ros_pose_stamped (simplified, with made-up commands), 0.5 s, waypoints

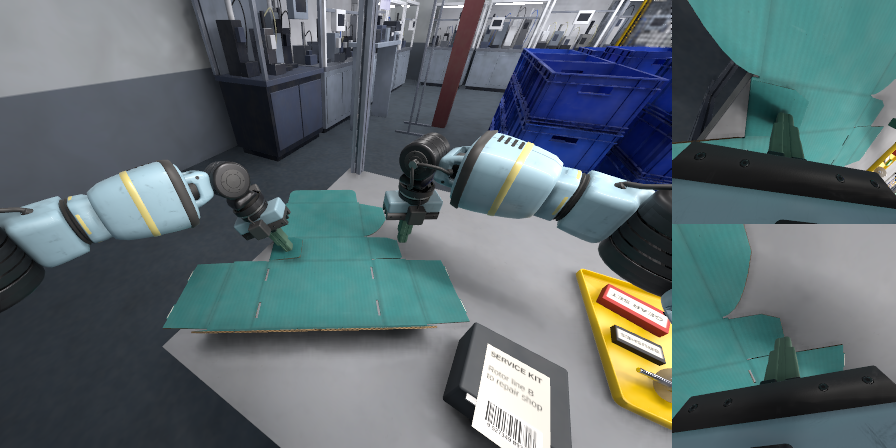R 617 -163 46, 1 0 -100, 2 -100 0, 0. L 608 123 22, 2 -43 -91, 3 -90 43, 0. Base. Head 0 41. Camera 224 0 433, 75 0 -66, 0 -100 0
right_pose: {position: {x: 0.6166, y: -0.1633, z: 0.0460}, orientation: {x: 1.000, y: 0.011, z: 0.004, w: 0.002}}
right_gripper: {position: 0.0000}
left_pose: {position: {x: 0.6085, y: 0.1228, z: 0.0225}, orientation: {x: 0.976, y: 0.015, z: 0.005, w: 0.218}}
left_gripper: {position: 0.0000}
base: {forward: 0.0000, left: 0.0000, turn_left: 0.000}
head: {pan: 0.000, tilt: 0.722}

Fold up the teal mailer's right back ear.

right_pose: {position: {x: 0.6166, y: -0.1813, z: 0.0380}, orientation: {x: 1.000, y: 0.011, z: -0.001, w: -0.001}}
left_pose: {position: {x: 0.6078, y: 0.1221, z: 0.0194}, orientation: {x: 0.976, y: 0.015, z: 0.002, w: 0.216}}
base: {forward: 0.0000, left: -0.0001, turn_left: 0.000}
head: {pan: 0.000, tilt: 0.718}
